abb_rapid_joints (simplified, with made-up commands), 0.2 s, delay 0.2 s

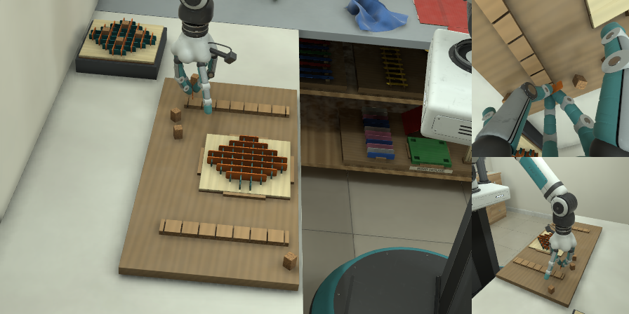R joints -2 51 81 0 47 -17, 686 22 88, 0 0 -100, 95 32 0, 2, tips 0 -8 146, 100 -32 139, 7 7 147, -6 7 147, -101 -33 139. Torso joints 710. Camera 292 1443 1068, 15 -77 -63, -97 -25 7
MoveAbsJ [-1.9,51.4,81.4,0.0,46.9,-17.0], v10, fine, tool0;
g_MoveTo 1.6;
Set_thumb [0.0,-7.7,146.3];
Set_index [99.5,-32.0,138.9];
Set_middle [6.8,6.9,147.4];
Set_ring [-6.0,6.8,147.2];
Set_little [-100.7,-32.6,139.4];
Set_torso [710.0];

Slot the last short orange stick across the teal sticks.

MoveAbsJ [-9.3,44.2,94.5,0.9,40.3,-34.9], v300, fine, tool0;
g_MoveTo 0.0;
Set_thumb [0.0,-4.4,144.5];
Set_index [100.0,-32.2,139.8];
Set_middle [2.9,3.2,144.8];
Set_ring [-1.7,3.1,144.1];
Set_little [-105.1,-34.1,135.6];
